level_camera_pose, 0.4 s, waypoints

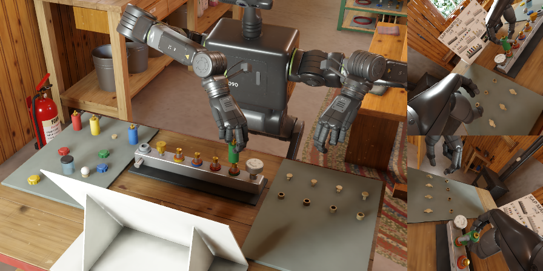R 82 751 1080, 3 100 -3, 46 -3 -89, 21, tips 15 28 124, 23 63 125, 6 64 125, -10 43 56, -22 42 50. L 322 734 1057, 0 100 0, 70 0 71, 29, tips 15 -25 124, 23 -68 125, 6 -69 125, -10 -40 66, -22 -39 60. Base. Camera 896, 0 56 83, 100 0 0
R521688520503600497546497411021t500500500i500500500m500500500r500500500l500500500 L580683514500600500570500571029t500500500i500500500m500500500r500500500l500500500 B500500500

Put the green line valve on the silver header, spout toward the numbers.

R521690520503600497550496414006t501522492i499490497m499487495r500500501 L580683514500600500570500571028
